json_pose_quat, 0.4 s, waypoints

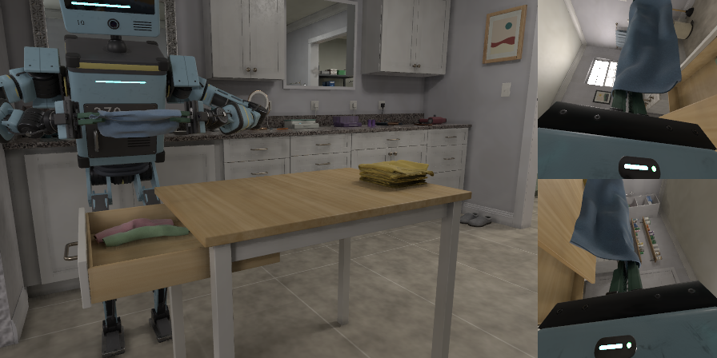R 432 -96 1007, 52 85 7, -14 0 99, 4. L 436 123 1007, 52 -85 6, 11 0 -99, 6. Base. Camera 1630 -150 1017, -87 45 -18, 46 89 -1
{"right": {"position": [0.432, -0.096, 1.007], "rotation": [0.239, 0.146, 0.665, 0.692], "gripper": 0.004}, "left": {"position": [0.436, 0.123, 1.007], "rotation": [0.231, -0.153, 0.670, -0.689], "gripper": 0.006}, "base": [0.000, 0.000, 0.000]}

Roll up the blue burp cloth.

{"right": {"position": [0.434, -0.093, 1.006], "rotation": [0.139, 0.245, 0.693, 0.664], "gripper": 0.003}, "left": {"position": [0.438, 0.127, 1.005], "rotation": [0.134, -0.255, 0.697, -0.657], "gripper": 0.005}}
